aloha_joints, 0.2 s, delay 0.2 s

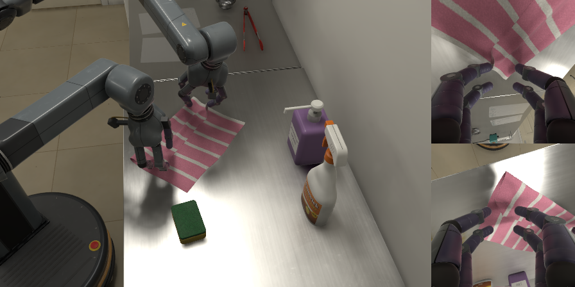R joints 82 -7 -91 83 81 -80 -31, 514 309 962, 2 16 -99, -53 84 12, 44, tips 22 -31 176, 22 32 176, -22 31 176, -22 -31 176. L joints -40 96 28 108 93 -97 66, 463 550 961, -32 9 -94, -68 -71 16, 44, tips 22 31 176, 22 -31 176, -22 -31 176, -22 31 176. Torso joints 671. Camera 1036 -144 1791, -39 52 -76, 80 59 0
[-0.690, 1.677, 0.493, 1.883, 1.620, -1.693, 1.148, 0.29, 0.022, 0.031, 0.176, 0.022, -0.031, 0.176, -0.022, -0.031, 0.176, -0.022, 0.031, 0.176, 1.436, -0.128, -1.589, 1.447, 1.416, -1.395, -0.550, 0.29, 0.022, -0.031, 0.176, 0.022, 0.032, 0.176, -0.022, 0.031, 0.176, -0.022, -0.031, 0.176, 0.671]

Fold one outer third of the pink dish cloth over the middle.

[-0.693, 1.755, 0.525, 1.811, 1.655, -1.597, 1.130, 0.29, 0.022, 0.032, 0.176, 0.022, -0.032, 0.176, -0.022, -0.031, 0.176, -0.022, 0.031, 0.176, 1.478, -0.193, -1.564, 1.289, 1.437, -1.432, -0.769, 0.28, 0.022, -0.032, 0.176, 0.022, 0.031, 0.176, -0.022, 0.032, 0.176, -0.022, -0.032, 0.176, 0.670]
